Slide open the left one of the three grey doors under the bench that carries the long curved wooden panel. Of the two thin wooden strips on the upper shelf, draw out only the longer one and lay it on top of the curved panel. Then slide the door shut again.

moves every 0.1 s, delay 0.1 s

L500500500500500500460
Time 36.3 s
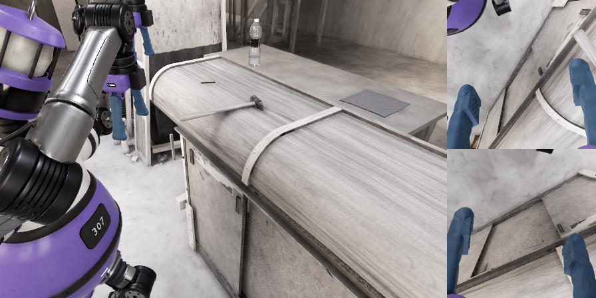C534 R445578395500600500519500598100e433559325 L439560458500600500519500598100e388543507

L501504507499498502460e498502503
L504510519497495505460e495505506
L506517530496491508463e491508508
L508521539495488510500e489507507
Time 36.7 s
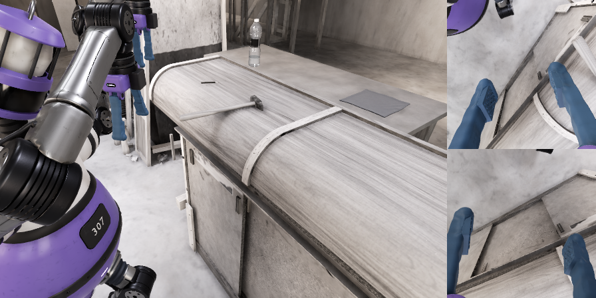C534 R445578395500600500519500598100e433559325 L440564466493600496511505599046e385545509

L508523542494487511500e490506506
L507525543495486511500e493507507
L506527542496485510500e497510510
L506530541496484509500e500514515
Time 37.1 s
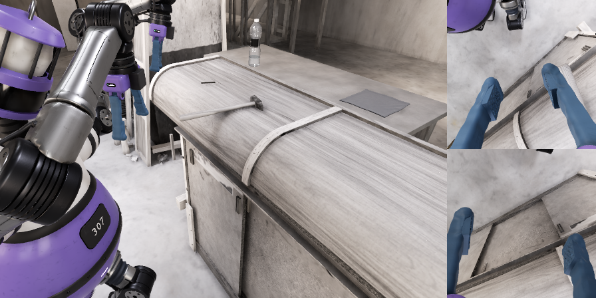C534 R445578395500600500519500598100e433559325 L444575485478596484488514598046e382549514

L506531540497484508500e501516517
L506532538497483507500e501516515
L504534536498482506500e498516513
L502536535499482505500e496515512
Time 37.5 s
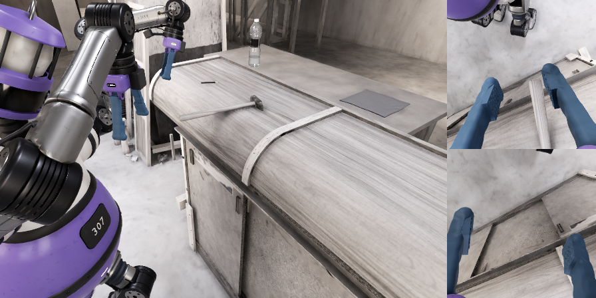C534 R445578395500600500519500598100e433559325 L446590502473592471461517590046e382556521

L501539532500482504500e493514510
L500543529500482503500e491513508
L498546525501482502500e489512506
L497547521502481501500e488509504
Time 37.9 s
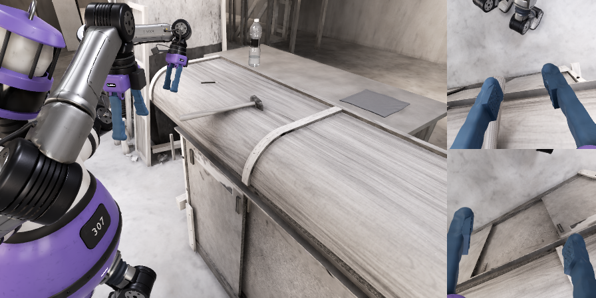C534 R445578395500600500519500598100e433559325 L446609515478590463436515576046e379563525

L497547515502481501500e488507502
L497549510501481500500e489506501
L496551504501481500500e489504500
L495551498502481500500e491503499
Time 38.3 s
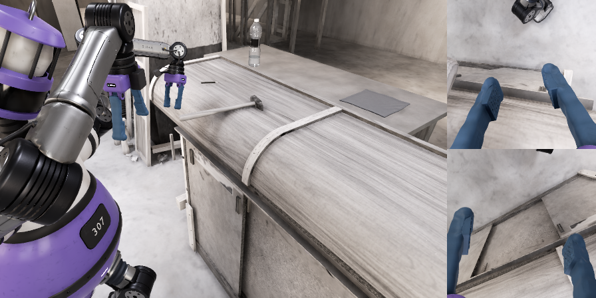C534 R445578395500600500519500598100e433559325 L444632520488590459417513554046e374566526

L497551492502482500500e494501499
L499550487501482500500
L500548484501481500500
L502545482501481499500
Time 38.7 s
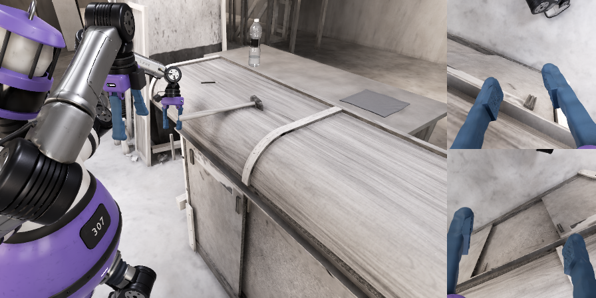C534 R445578395500600500519500598100e433559325 L443655514500591459405512528046e373567526

L504541480501481499500
L506537479501481499500
L508534478501481499500
L509532477500481499500
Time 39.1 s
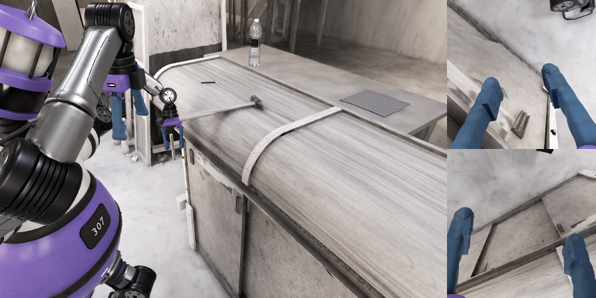C534 R445578395500600500519500598100e433559325 L445670506511591461401513502046e377568528

L510529477500481498500
L510526479501481497500
L510522483501483496500
L510518487500485496500
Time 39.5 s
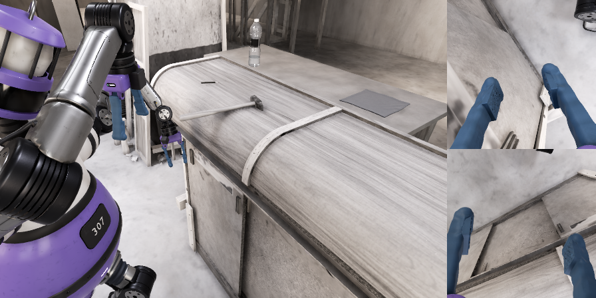C534 R445578395500600500519500598100e433559325 L450684496526591467406516471046e393568530

L510516488500487497500
L510515488500487496500
L509516489500486495500e551502489
L509516492500485495500e542511493
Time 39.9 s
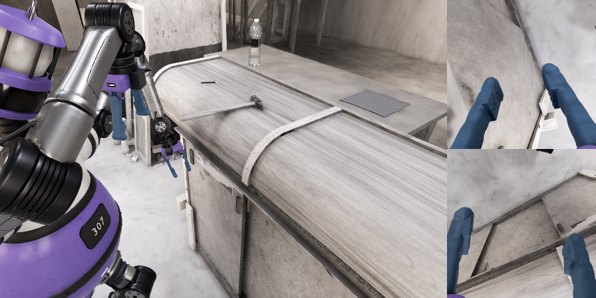C534 R445578395500600500519500598100e433559325 L454691490537589473415521452046e415567525

L510516493500484494500e532520499
L511516495500483492500
L511515497501483491500
L510513498501483491500
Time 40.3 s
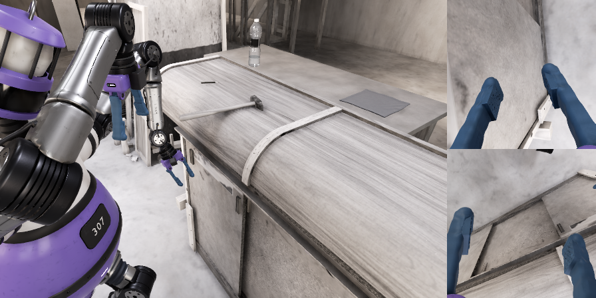C534 R445578395500600500519500598100e433559325 L459699488552584485433530432046e425579527

L508512500500483491500
L507510503499484490500
L506509506500485489500
L506508507500485488500
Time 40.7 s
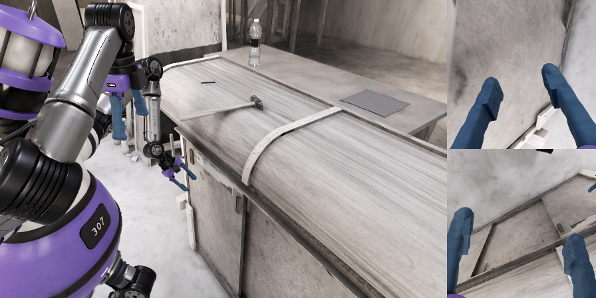C534 R445578395500600500519500598100e433559325 L462703489566575500457538418046e420596535

L505507508499485488500
L503506510499486487500
L501504512499486487500
L500503512498487487500
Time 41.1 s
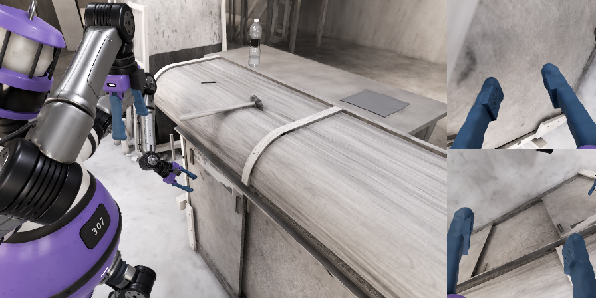C534 R445578395500600500519500598100e433559325 L464706493578561515484542411046e411613538

L499501514498488486500
L497499515498488486500
L495497516498488485500
L493496518497488485500
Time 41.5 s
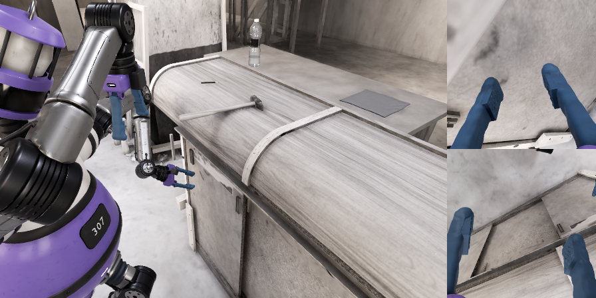C534 R445578395500600500519500598100e433559325 L463706500585544529510539409046e404623538

L492494519497489485500
L491492520497489485500
L489490521496490484500
L488489521496491484500
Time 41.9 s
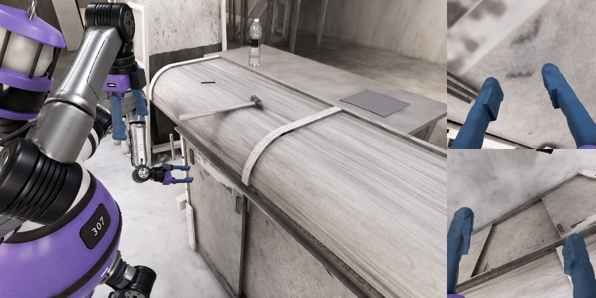C534 R445578395500600500519500598100e433559325 L459702509588525541534528410046e400627538

L487488522495491484500
L486486522495491484500
L485484523495491484500
L485484521495492485500
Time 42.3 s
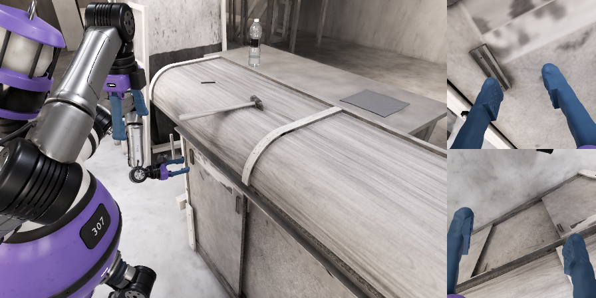C534 R445578395500600500519500598100e433559325 L452696519586508551550510414046e398627538

L488486516496495488500
L492491510497497493500
L497496505499498497500
hold
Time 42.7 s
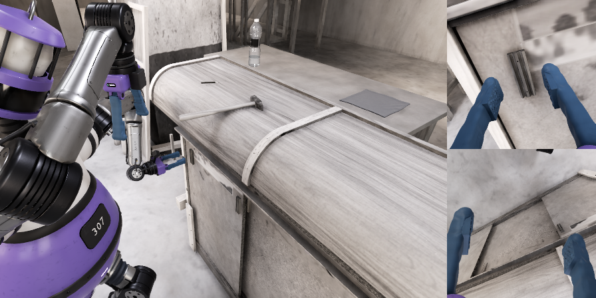C534 R445578395500600500519500598100e433559325 L449692524583501555555500417046e398625539

hold
L507506505
L515512512
L522514516
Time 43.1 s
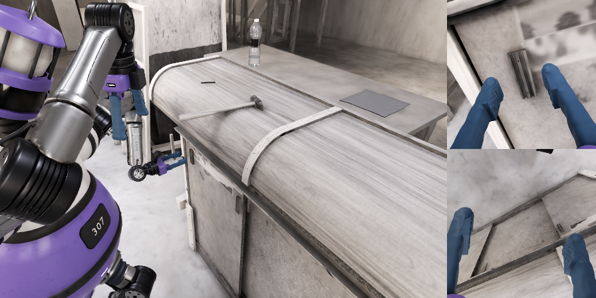C534 R445578395500600500519500598100e433559325 L452694527583500556556500417046e398627538

L524512516
L520506507
L517501494
L518500481
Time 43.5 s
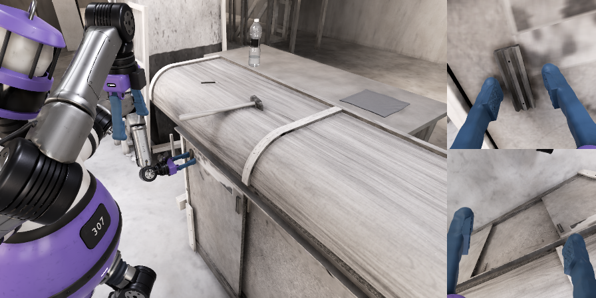C534 R445578395500600500519500598100e433559325 L461697530583500556556500417048e398630538

L521500470
L528499460499501500500
L530499455
L532499452
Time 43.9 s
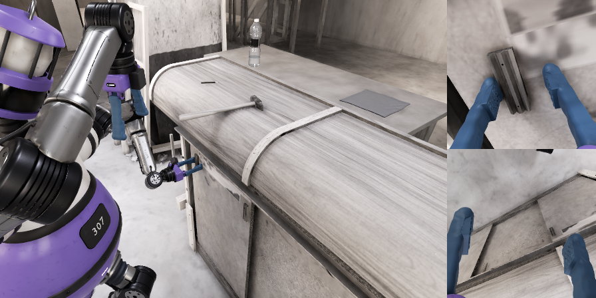C534 R445578395500600500519500598100e433559325 L471697515582500557557500418048e395642533

L532499451
L533499450
L533499451
L533498451
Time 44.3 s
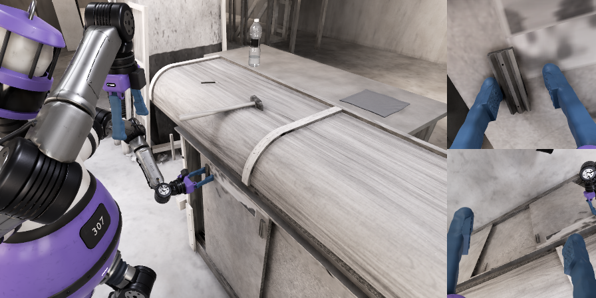C534 R445578395500600500519500598100e433559325 L484697495582500557557500418048e398661521

L533498451
L533498451
L532498452
L532498453
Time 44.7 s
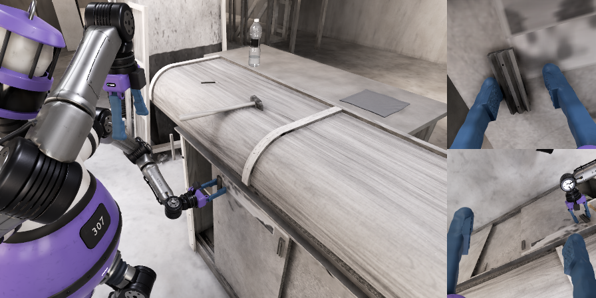C534 R445578395500600500519500598100e433559325 L498697475582500557557500418048e406675505

L532499453
L532499452
L530500453
L526500460
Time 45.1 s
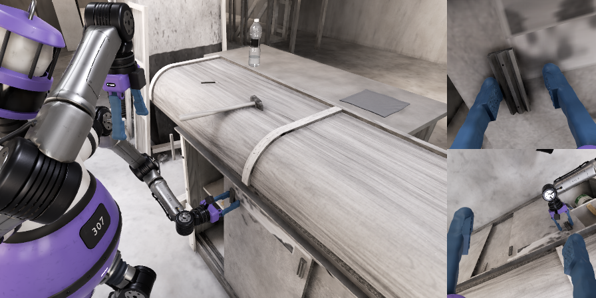C534 R445578395500600500519500598100e433559325 L511697456582500557557500418048e417682486

L521500469
L515500477
L512500482
L508500488
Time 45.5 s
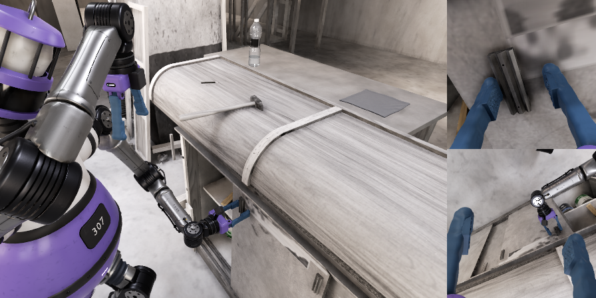C534 R445578395500600500519500598100e433559325 L517697447582500557557500418049e422684477

hold
hold
hold
L494500492499503500506
L482500492
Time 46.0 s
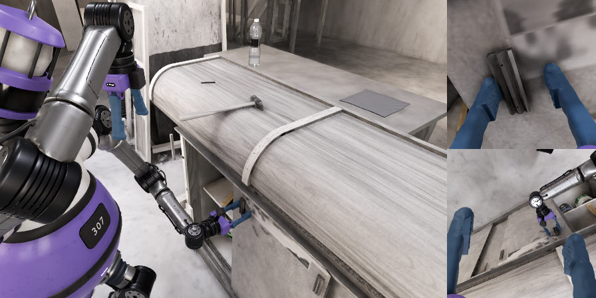C534 R445578395500600500519500598100e433559325 L517697447582500558558500418049e422684477

L468503496
L461507507499499500500e478502518
L464511523498499502500
L469514537498499503500
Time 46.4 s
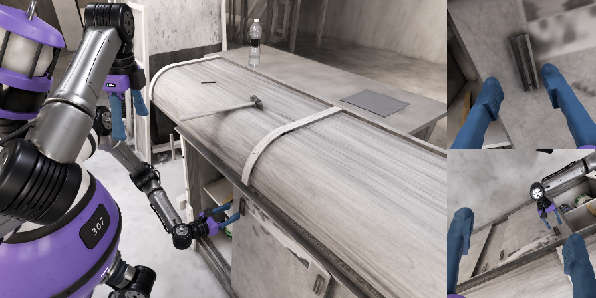C534 R445578395500600500519500598100e433559325 L503699447583502556556499417045e413684485

L470515543498498504500
L471515544497498506500
L480515544497498506500
L489513542497498505500
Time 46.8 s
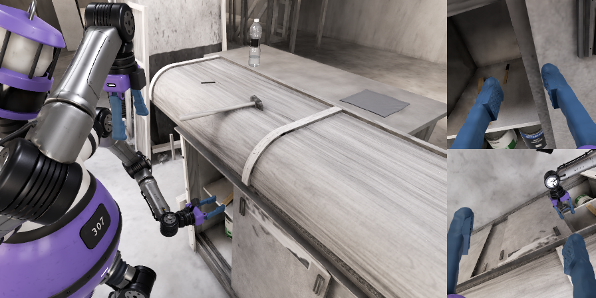C534 R445578395500600500519500598100e433559325 L490706467581511557557500418045e402678501

L497510533497497504500
L502507521498497502500
L502504511
L501502503
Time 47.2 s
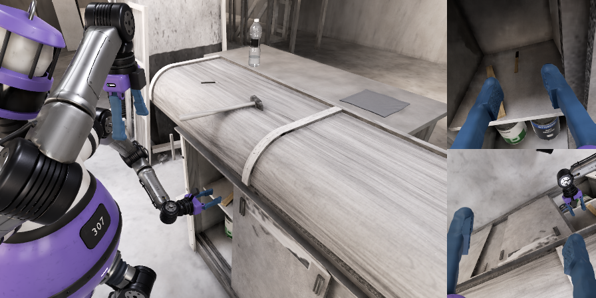C534 R445578395500600500519500598100e433559325 L490710479579516559560500420045e400675507

hold
L500500499
L500500500500500501500
R500504500e500504500 L500504500e502503501
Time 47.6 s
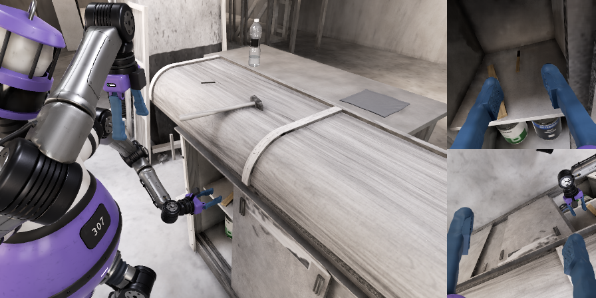C534 R445578395500600500519500598100e433559325 L490710479579517560560500420045e400675507

R500511500e500511500 L500511500e502510501
R500518500e500518500 L500518500e500517500
R500523500e501521499 L500522500e500521499
R500525500e502523498 L500525500e500522498
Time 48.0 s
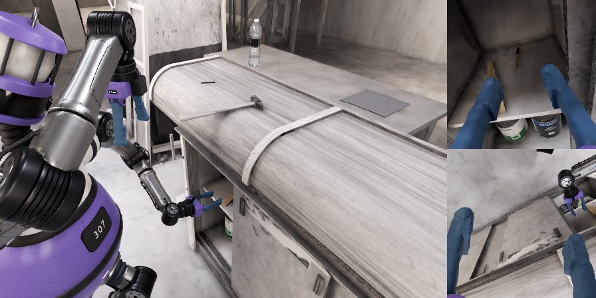C534 R445584395500600500519500598100e433566324 L490716480579517560560500420045e400682507

R501522500e501521499 L500523500e500521499
R500521500e500520500 L500521500e500520500
R500520500e500520500 L500519500e500520500
R500519500e500520500 L500519500e500520500
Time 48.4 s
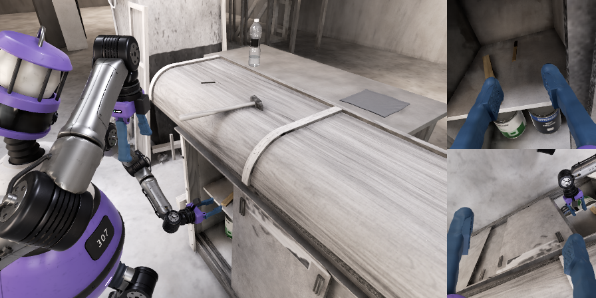C534 R445594395500600500519500598100e434576324 L490727480579517560560500420045e400691506

R500519500e500519500 L500519500e500520500
R500520500e500519500 L500520500e500520500
R500518500e500519500 L500519500e500519501
R500514500e498517502 L500514500e501518502
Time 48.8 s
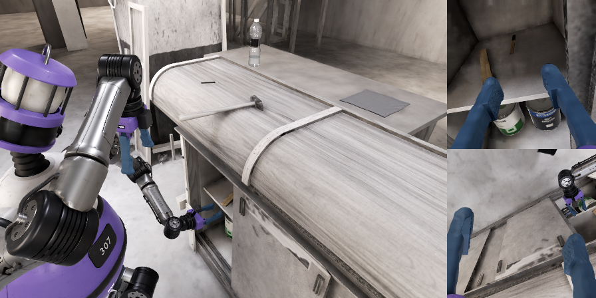C534 R445603395500600500519500598100e434585324 L490735480579517560560500420045e400700506

R500507500e498510502 L500506500e500512503
hold
hold
hold
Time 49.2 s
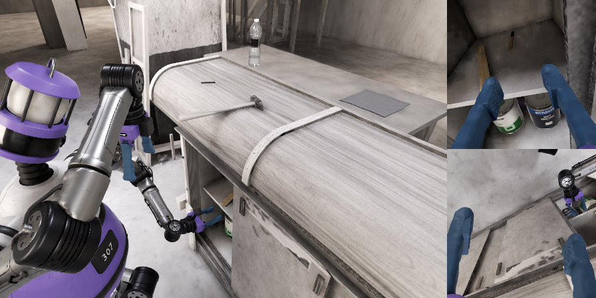C534 R445606395500600500519500598100e433587325 L490738480579517559560500420045e400703507

hold
L502504509499499501513
L504507519498498503500
L507509529497496505500
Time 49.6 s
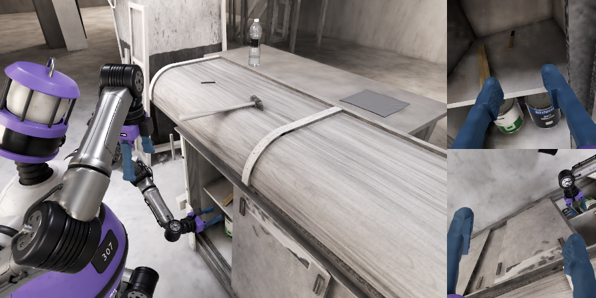C534 R445606395500600500519500598100e433587325 L490739482578519560561500421046e400701509

L510510537496494507500
L513511541495494508500
L514512543494493509500
L514512543493493508500
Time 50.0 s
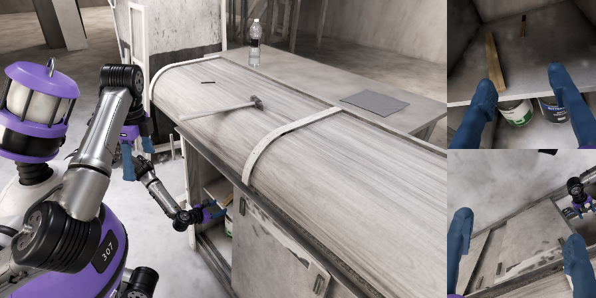C534 R445606395500600500519500598100e433587325 L495744499570531565568503426058e403697514

L514512541492493507500
L514512542492493507500
L514511542492493506500
L512509538492493505500
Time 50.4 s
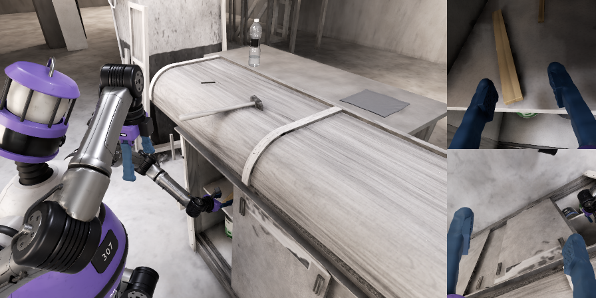C534 R445606395500600500519500598100e433587325 L502749518558545568575502434058e406692517

L509508533492494504500
L506506525494496502500
L504505516496497502500
L502502508
